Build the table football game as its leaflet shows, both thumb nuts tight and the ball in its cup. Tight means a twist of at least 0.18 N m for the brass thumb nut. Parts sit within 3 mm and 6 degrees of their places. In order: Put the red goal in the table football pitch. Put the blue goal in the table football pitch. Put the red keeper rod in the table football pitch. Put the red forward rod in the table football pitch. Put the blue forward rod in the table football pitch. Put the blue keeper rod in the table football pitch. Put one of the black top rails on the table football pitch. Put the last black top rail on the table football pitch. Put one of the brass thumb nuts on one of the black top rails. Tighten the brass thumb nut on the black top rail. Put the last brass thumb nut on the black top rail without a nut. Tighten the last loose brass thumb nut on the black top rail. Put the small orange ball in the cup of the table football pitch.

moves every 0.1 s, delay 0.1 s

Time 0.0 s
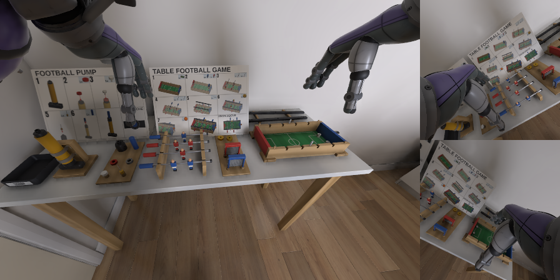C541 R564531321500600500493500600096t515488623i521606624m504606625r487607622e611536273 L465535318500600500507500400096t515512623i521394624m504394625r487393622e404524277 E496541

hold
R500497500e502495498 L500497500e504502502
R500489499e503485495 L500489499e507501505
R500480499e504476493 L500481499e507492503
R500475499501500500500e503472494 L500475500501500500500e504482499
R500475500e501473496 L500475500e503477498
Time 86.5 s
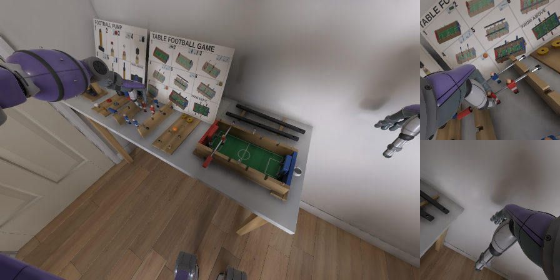C552 R625577311500600500551500586096t515488623i521606624m504606625r487607622e624540216 L425603384500600500450500413001t515466625i516442626m506457574r490460566e401533295 E514552

Lt501487495i503517494
Lm500500497r500500497
L500499500t501486496i502517494m500500497r500500497
L500496501m500500497r500500497
L500491501m500500497r500500497
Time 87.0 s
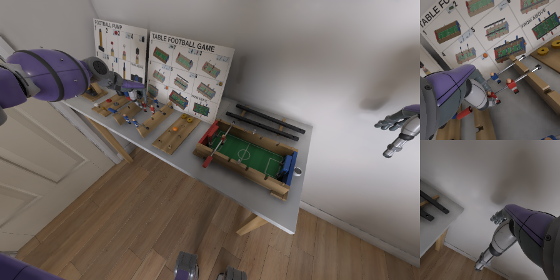C552 R625577311500600500551500586096t515488623i521606624m504606625r487607622e624540216 L425603384500600500450500413000t515465624i516444626m506457570r490460562e401533295 E514552

L500487500t501486495m500500497r500500497
L500486500
L500487500i503515494m500500497r500499497
L500488501
L500493501
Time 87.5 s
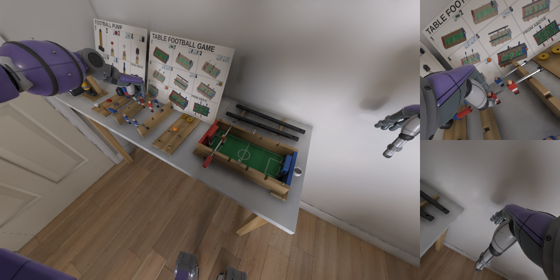C552 R625577311500600500551500586096t515488623i521606624m504606625r487607622e624540216 L425596384500600500450500413000t515466624i516445626m507456565r490459558e400531294 E514552

Lt502485495m500499498r500499499
L500499500
hold
L500497500
L500487500e499491499
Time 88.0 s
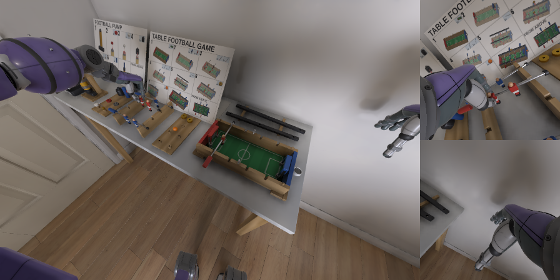C552 R625577311500600500551500586096t515488623i521606624m504606625r487607622e624540216 L425595384500600500450500413000t514466624i517445626m506455563r490458556e400530294 E514552

L502475498
L512471489501494500500
L525476479500488500500
L535486471500484500500t504485495r499499499
L541495468500482500500
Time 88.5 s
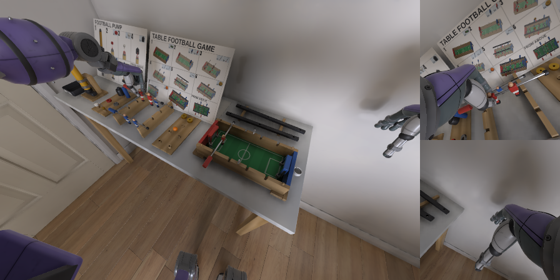C552 R625577311500600500551500586096t515488623i521606624m504606625r487607622e624540216 L432584379500600501460501408000t514466624i517445626m506455563r490458556e396523289 E514552

L542500468501481499500
L542499469501481499500e502493501
L543498469501480499500e508491508
L544498468501480500500
L543499467501480500500
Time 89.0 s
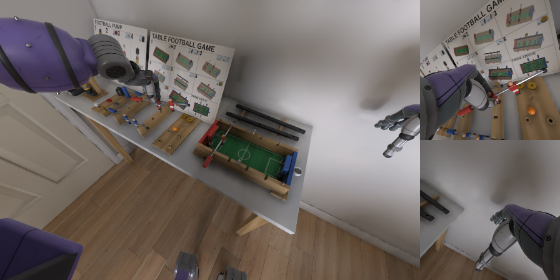C552 R625577311500600500551500586096t515488623i521606624m504606625r487607622e624540216 L454583362500600503493503400000t515466624i517446626m506455563r489457555e395519287 E514552

L543500467501480500500
L543499469500480500500e535490529
L544498471500480500500e546487532
L543498472500481500500e550489530
L545499471500480501500i501513495e558493530
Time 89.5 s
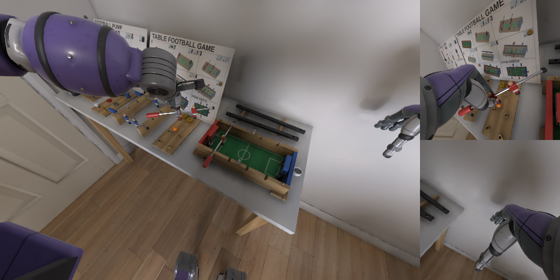C552 R625577311500600500551500586096t515488623i521606624m504606625r487607622e624540216 L476582345499600505528505404000t515466624i517446626m506455563r489457555e410514300 E514552

L544501473500480501500e561496526
L544501476500481501500
L547501477500481501500e567501516
L548500477500481501500e570492508
L548501474500480500500e572486500
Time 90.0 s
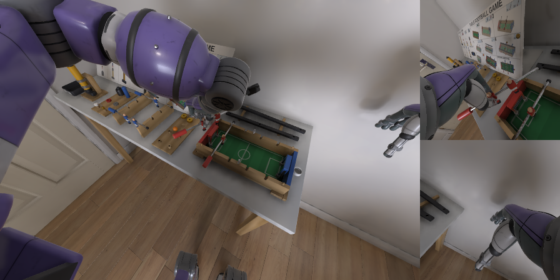C552 R625577311500600500551500586096t515488623i521606624m504606625r487607622e624540216 L499582332495600505559506420000t516466624i516445626m507455563r489457555e441513312 E514552

L544501473501480501500e565493495
L545501475501480501500e564497490
L546502477500481501500e561502486
L546501477500481500500e554517487
Re500499501 L544502475500482500500e545532488
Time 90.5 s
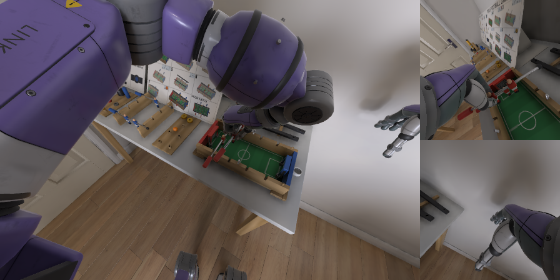C552 R625577311500600500551500586096t515488623i521606624m504606625r487607622e624539216 L523583319492600504584509446000t516466624i516445626m507455563r489457555e477510309 E514552

L535510480500486500500e538532488
L524521487500490500500
L513529493e517526493
L505532497e506529498
L499527499500500500500e501525500
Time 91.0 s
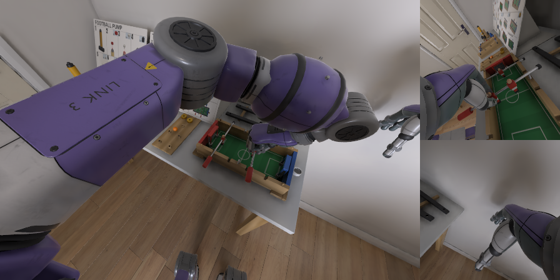C552 R625577311500600500551500586096t515488623i521606624m504606625r487607622e624539216 L537592311491600502593509463000t516466624i516445626m507455563r489457555e494525303 E514552

L498521500e500519500
L499510501e499510500
hold
L500500500
Lt502484494
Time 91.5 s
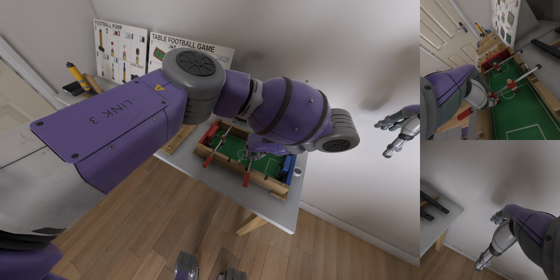C552 R625577311500600500551500586096t515488623i521606624m504606625r487607622e624539216 L536600311491600502593509464000t516466624i516445626m507455563r489457555e494533303 E514552

hold
L500500500501504500500
L501500500501508500500
L501501500500510501500e499501501
L501501500500509501500
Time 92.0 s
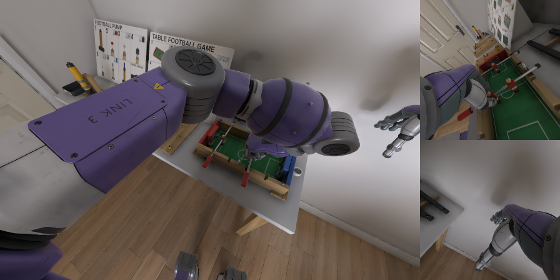C552 R625577311500600500551500586096t515488623i521606624m504606625r487607622e624539216 L537600311491600504590510457000t516465624i516445626m507455563r489457555e494533303 E514552

L501501499500507500500
L501501499e498504501
L500503500
L500505500
L501505500
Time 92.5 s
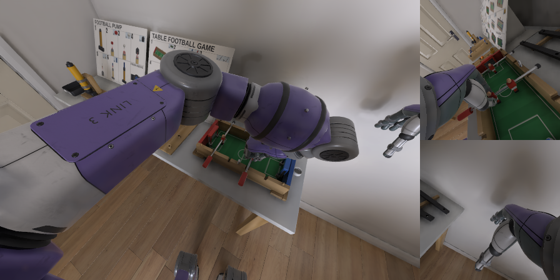C552 R625577311500600500551500586096t515488623i521606624m504606625r487607622e624539216 L537600311491599504586510450000t516465624i516445626m507455563r489457555e493534303 E514552

L501505499
L500504500
L499504500
hold
Lt501485495
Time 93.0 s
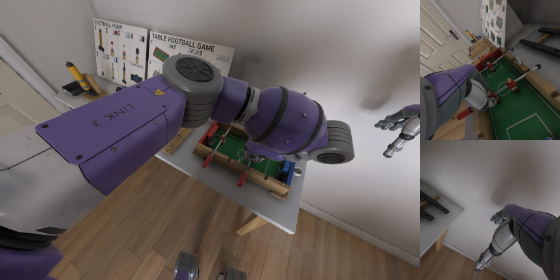C552 R625577311500600500551500586096t515488623i521606624m504606625r487607622e624539216 L537603311491599504586510450000t516465624i516445626m507455563r489457555e493536303 E514552

L500500500
hold
hold
L500500500
hold
hold
L500500501
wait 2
Lt501489497i502511496
Lt500496499i500504499
Lt500501500i500499500
Lt500501500i500499500
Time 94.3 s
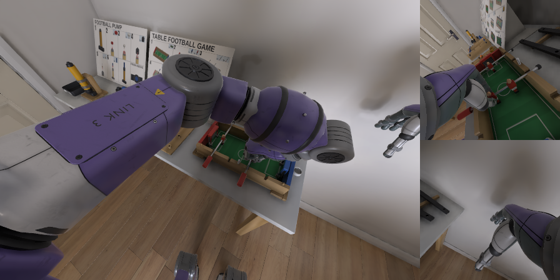C552 R625577311500600500551500586096t515488623i521606624m504606625r487607622e624539216 L537603311491599504586510450001t515466624i516444626m507455563r489457555e493536303 E514552

Lt500502500i500498500
Lt500502500i500498500
Lt500506499i499493499m500500502r500501502
Lt500508500i499490499m500501505r500501505
Lt500505500i499492499m500501504
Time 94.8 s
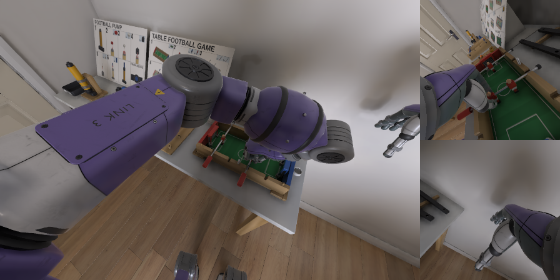C552 R625577311500600500551500586096t515488623i521606624m504606625r487607622e624539216 L537603311491599504586510450008t515470624i516439626m507456564r489457556e493536303 E514552

Lt500501500m500501507r501501505
L500498500t500499500i500499500r501501505
L500486500m500500505r500501505
L498472501500501500500r500501504e498476503
L489465506500505500500m500500502e485467509
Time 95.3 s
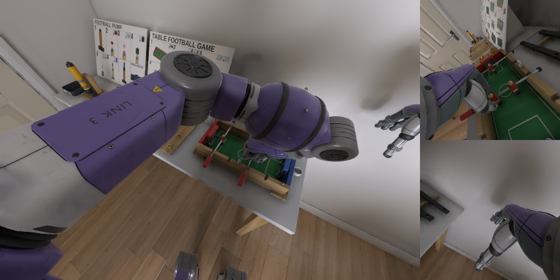C552 R625577311500600500551500586096t515488623i521606624m504606625r487607622e624539216 L537599311491599504586510450013t515473624i515433625m507457572r490459564e493535303 E514552

L477465511500509500500e472468514
L464477516499513500500e458471517
L455490520499516499500e451466515
L450498521499518499500e444470512
L449498522499519500500e440480509
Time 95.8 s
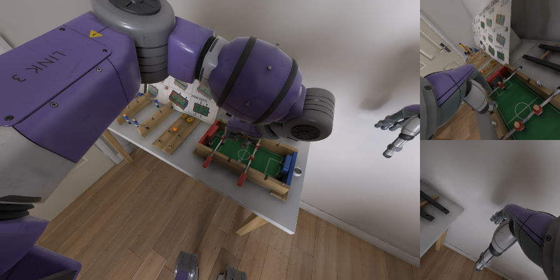C552 R625577311500600500551500586096t515488623i521606624m504606625r487607622e624539216 L521587319493600506573509432013t515473624i515433625m507457574r490460566e477518310 E514552

L449499523499519500500e436487505
L449501523499518500500e433489500
L449501522499518500500
L451499520498519499500
L449498520499519499500
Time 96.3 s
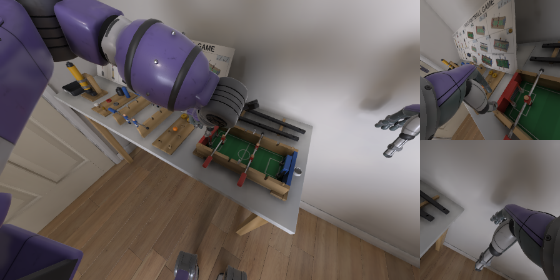C552 R625577311500600500551500586096t515488623i521606624m504606625r487607622e624539216 L494587330496600506546507411013t515473624i515433625m507457574r490460566e443510312 E514552

L448499520499518500500
L446500521499518500500e426515464
L445500523499519500500e426525456
L446499521499519500500
L447499521499518500500
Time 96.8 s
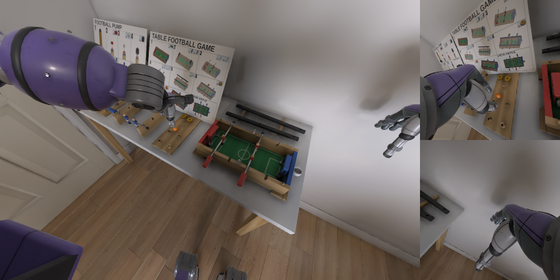C552 R625577311500600500551500586096t515488623i521606624m504606625r487607622e624539216 L467587341499600504513504401013t515473624i515433625m507457574r490460566e404516296 E514552

L447499522499519500500
L449499523499519500500
L449500523499519500500
L449500523499519500500
L447502522499519500500
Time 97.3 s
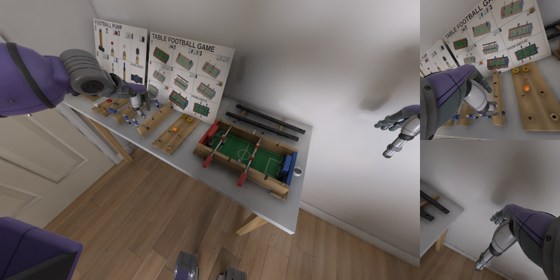C552 R625577311500600500551500586096t515488623i521606624m504606625r487607622e624539216 L440586353500600501479501402013t515473624i515433625m507457574r490460566e385524275 E514552

L447504521499519501500
L452507519499517501500
L459510517500515500500
L474514510500510500500
L487516504501505501500
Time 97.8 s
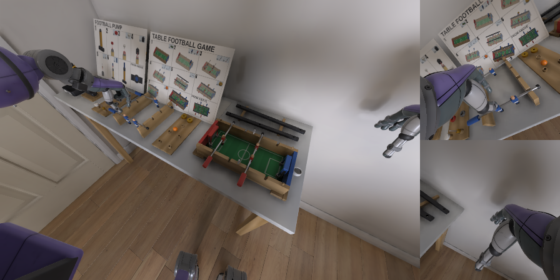C552 R625577311500600500551500586096t515488623i521606624m504606625r487607622e624539216 L415590363500600500452500412013t515473624i515433625m507457574r490460566e384526272 E514552

L497511501
hold
hold
hold
L498509498
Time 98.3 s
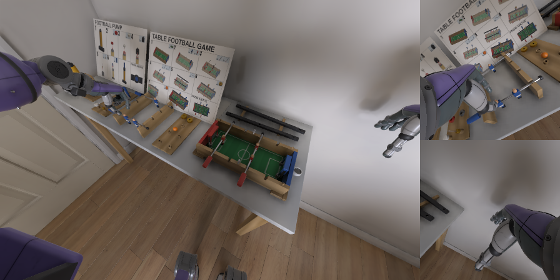C552 R625577311500600500551500586096t515488623i521606624m504606625r487607622e624539216 L414594364499600501449500414013t515473624i515433625m507457574r490460566e385527274 E514552

L497518496499500500500
L497521496
L499517498
L499510499
hold
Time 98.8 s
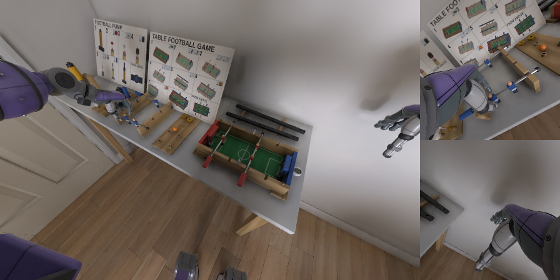C552 R625577311500600500551500586096t515488623i521606624m504606625r487607622e624539216 L413602362499600500449499414013t515473624i515433625m507457574r490460566e385529274 E514552

hold
Lt500498500i500502500
Lt500496500i500504500
Li500504500
Lt500496500i500504500
Lt500497500i500504500
Lt500497500i500504500
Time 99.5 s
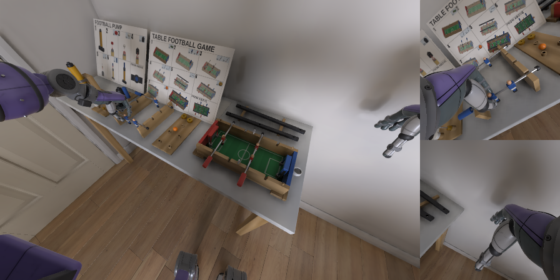C552 R625577311500600500551500586096t515488623i521606624m504606625r487607622e624539216 L412602362499600500449499414007t515469624i515437625m507457574r490460566e385529275 E514552

Lt500497500i501505500
Lt500497500i501505500
Lt500497500i501505500
Lt500496500i499500500
Lt500496499i500505498
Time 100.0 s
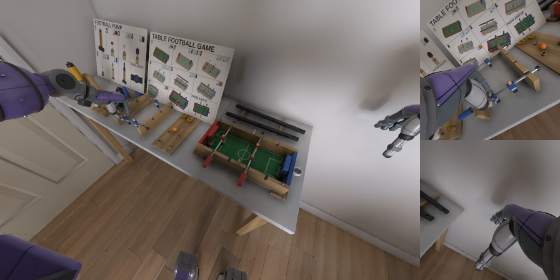C552 R625577311500600500551500586096t515488623i521606624m504606625r487607622e624539216 L412602362499600500449499414001t515465624i516442626m507457574r490460566e385529275 E514552

Lt501491497i502510496m500500498r500500497
Lt501488495i503515494m500500497
Lm500500497r500500497
L500499500t501487496i502514495m500500497r500500497
L499496500m500500497
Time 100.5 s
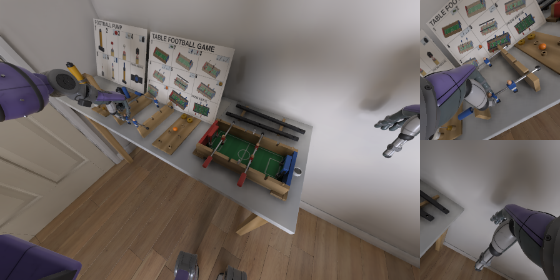C552 R625577311500600500551500586096t515488623i521606624m504606625r487607622e624539216 L412602362499600500449499414000t516464624i517443625m507457571r490460563e385529275 E514552

L499492500m500500497r500500497
L499488500
L499487500t501488496i502515495m500500497r500499497
L500487499
L501488499
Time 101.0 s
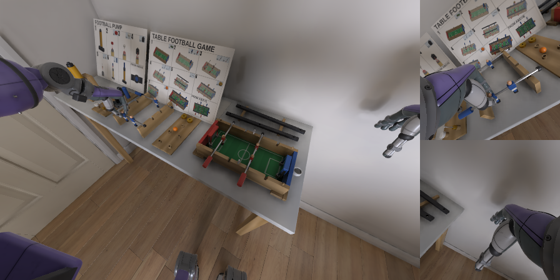C552 R625577311500600500551500586096t515488623i521606624m504606625r487607622e624539216 L412597362499600500450499414000t515464624i516443626m507457567r490459559e384528273 E514552

Lm500500497r500499498
L500497500
hold
Lm500499499r500499499
L500498500
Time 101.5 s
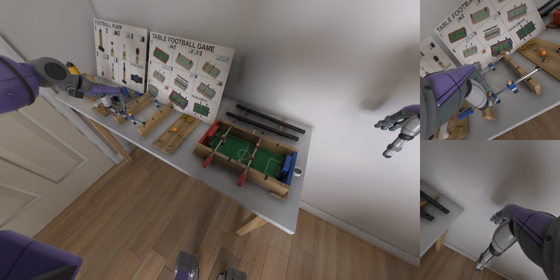C552 R625577311500600500551500586096t515488623i521606624m504606625r487607622e624539216 L412594362499600500449499414000t515464624i516443626m507457564r490458556e384528272 E514552

L500486499
L503474498500501499500
L515470496501506499500
L530475493501512500500
L542486491500516500500
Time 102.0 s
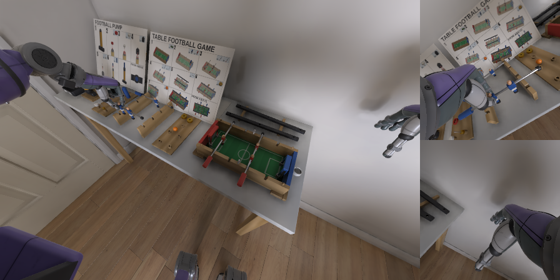C552 R625577311500600500551500586096t515488623i521606624m504606625r487607622e624539216 L416585361500600501445501417000t515464624i516443626m507456563r490457556e383527271 E514552

Re500501500 L549496489500518500500e506493511
L550500489500519500500e508492514
L549498489501519499500e509494515
L550500488500519499500e511495518
L552501488500519499500e513495520
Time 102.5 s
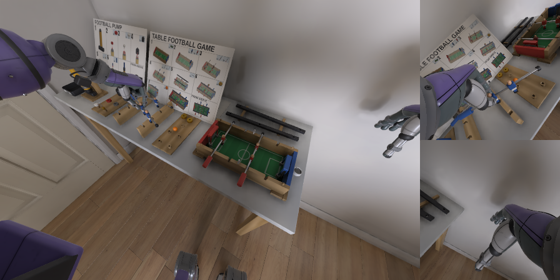C552 R625577311500600500551500586096t515488623i521606624m504606625r487607622e624539216 L441582355500600501420501439000t515464624i516444626m507456563r490457556e386524276 E514552

L551502488500518499500e515495521
L550503486500519499500e516495521
L548501485500519499500e517496521
L547499486500518498500e519496521
L548498488501519498500
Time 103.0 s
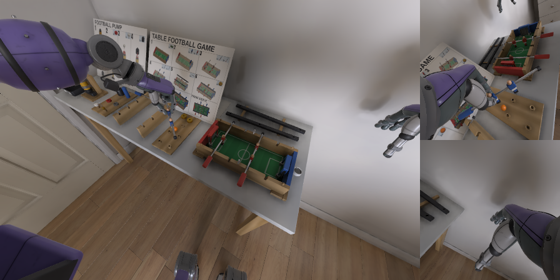C552 R625577311500600500551500586096t515488623i521606624m504606625r487607622e624540216 L468583348502600501405502470000t515464624i516444626m507456563r490457556e394521287 E514552

L548498489501519499500
L550499488500518499500
L552500487500518499500e533498526
L551499486500519499500e537498525
L549498485500518499500e535500521
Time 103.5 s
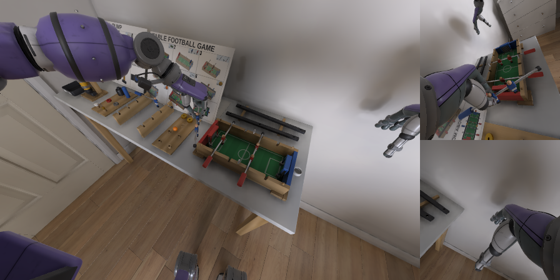C552 R625577311500600500551500586096t515488623i521606624m504606625r487607622e624540216 L494582341504600501400504504000t515464624i516444626m507456563r490457556e409520300 E514552

L550499485500519499500e539505521
L549500488500518499500e544504520
L549500489500518499500
L548501489500518498500
L540511490500515499500
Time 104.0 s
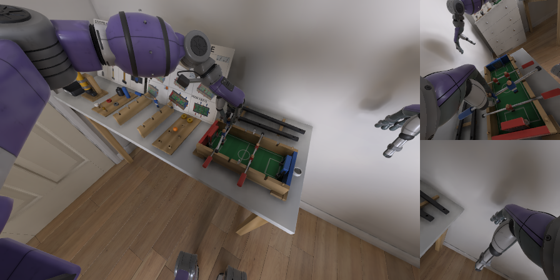C552 R625577311500600500551500586096t515488623i521606624m504606625r487607622e624540216 L520582334505600499407505537000t515464624i516444626m507456563r490457556e431522311 E514552

L531519493500511499500
L517526496500507500500e521514503
L507528500e511514501
L502524501e505511500
L501519500
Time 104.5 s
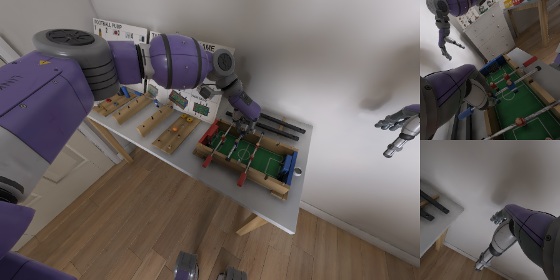C552 R625577311500600500551500586096t515488623i521606624m504606625r487607622e624540216 L532593331506600498414506550000t515464624i516444626m507456563r490457556e446530314 E514552

L500511500
L500504500
hold
hold
L499500499501499500500
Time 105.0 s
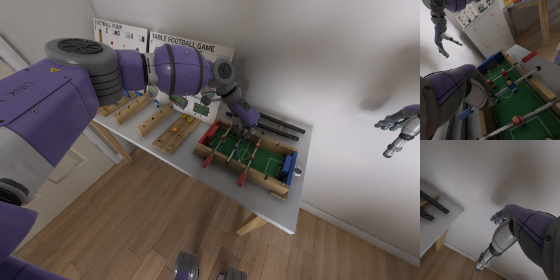C552 R625577311500600500551500586096t515488623i521606624m504606625r487607622e624540216 L532597331506600498414506550000t515464624i516444626m507456563r490457556e447533314 E514552

L498501498502499500500
L498502498
L499504499
L500505500
L501505500
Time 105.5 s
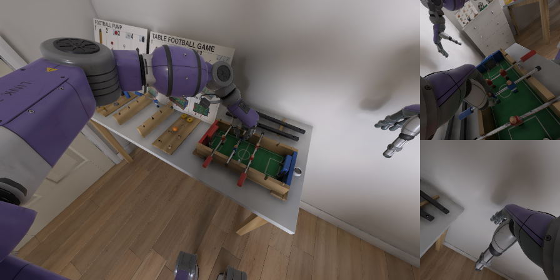C552 R625577311500600500551500586096t515488623i521606624m504606625r487607622e624540216 L531599331506600500413505549000t515464624i516444626m507456563r490457556e446532314 E514552

L501504500
L500505500
L499505500
L499505499
L499504500
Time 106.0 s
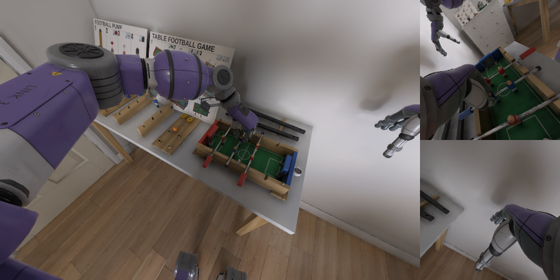C552 R625577311500600500551500586096t515488623i521606624m504606625r487607622e624540216 L531601331506600500413505549000t515464624i516444626m507456563r490457556e446534314 E514552

L500502500
hold
hold
L500501501
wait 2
L500501501t501490497i502510496
Lt500497499i500504499
Lt500501500i500499500
Lt500501500i500499500
Lt500502500i500498500
